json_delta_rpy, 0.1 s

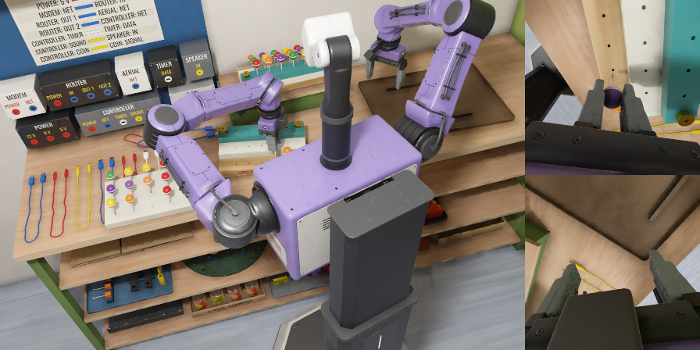R 441 -440 171, 0 0 -100, -90 -44 0, 94. L 427 -27 111, 0 -1 -100, 68 -73 1, 24. Base. Camera -591 426 1159, 64 -25 -73, -46 -89 -9

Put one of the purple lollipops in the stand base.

{"left": {"position": {"x": 1.1, "y": 0.2, "z": -2.1}, "grip": 0.20}}
